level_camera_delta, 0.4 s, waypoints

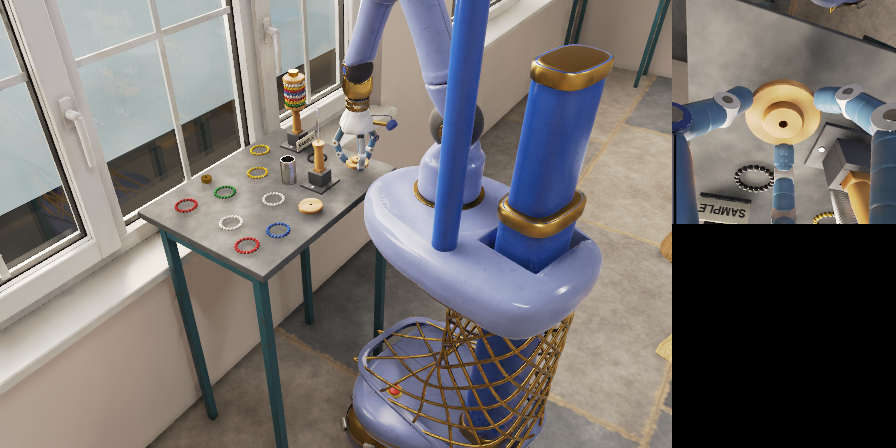R 40 764 1300, 0 100 0, -77 0 -64, 53, tips 0 -35 146, 29 17 146, -30 17 146. Base. Camera 1609, -1 60 80, 100 2 0

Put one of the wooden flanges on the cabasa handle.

R501365499500500500486t500512497i486492496m516491495
